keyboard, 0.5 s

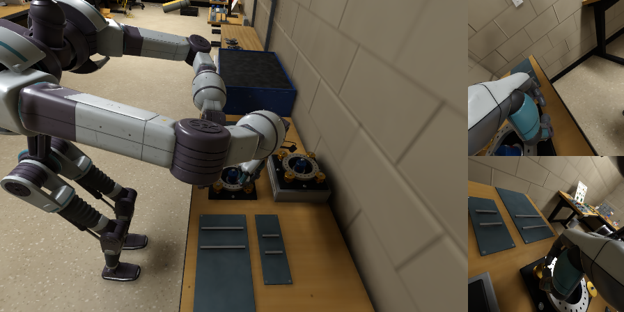R 116 692 617, 0 100 -1, -79 0 -62, 0, tips 24 43 134, 28 70 136, 9 56 79. L -64 717 631, 0 100 0, 2 0 100, 9, tips 24 -37 133, 27 -79 135, 8 -54 93. Base. Camera 1554, 6 66 75, 100 -8 0

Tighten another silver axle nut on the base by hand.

L> d24 r36 w121 q23 x1
